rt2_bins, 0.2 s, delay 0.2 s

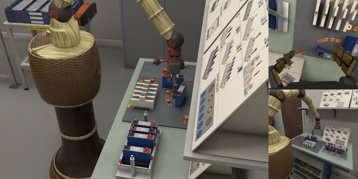R 639 -205 140, -1 -1 -100, -18 98 -1, 132. Base. Camera 707 -1544 1136, -16 79 -59, 99 16 -4

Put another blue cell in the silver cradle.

0 136 146 127 127 128 105 0 128 128 128
